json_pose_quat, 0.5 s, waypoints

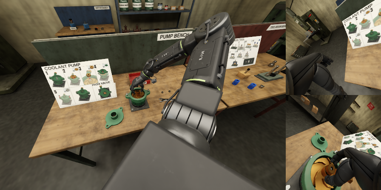R 389 -428 129, 0 0 -100, 72 70 0, 38, tips 12 14 104, 20 64 105, 6 64 105, -8 34 55, -18 33 50. L 559 102 305, 0 0 -100, -100 0 0, 81, tips 13 10 103, 18 -89 104, 3 -90 105, -11 -90 102, -24 -88 86. Base. Head -56 48. Camera 98 -67 598, 38 -56 -74, -83 -56 0
{"right": {"position": [0.389, -0.428, 0.129], "rotation": [0.000, 0.390, 0.921, -0.001], "gripper": 0.038, "thumb": [0.012, 0.014, 0.104], "index": [0.020, 0.064, 0.105], "middle": [0.006, 0.064, 0.105], "ring": [-0.008, 0.034, 0.055], "little": [-0.018, 0.033, 0.050]}, "left": {"position": [0.559, 0.102, 0.305], "rotation": [0.000, 0.707, -0.707, -0.001], "gripper": 0.081, "thumb": [0.013, 0.010, 0.103], "index": [0.018, -0.089, 0.104], "middle": [0.003, -0.090, 0.105], "ring": [-0.011, -0.090, 0.102], "little": [-0.024, -0.088, 0.086]}, "base": [0.000, 0.000, 0.000], "head": [-0.970, 0.830]}

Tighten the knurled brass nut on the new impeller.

{"right": {"position": [0.387, -0.427, 0.130], "rotation": [-0.001, 0.402, 0.916, 0.000], "gripper": 0.021, "thumb": [0.012, 0.022, 0.104], "index": [0.020, 0.055, 0.105], "middle": [0.006, 0.055, 0.105], "little": [-0.018, 0.033, 0.049]}, "head": [-0.969, 0.830]}
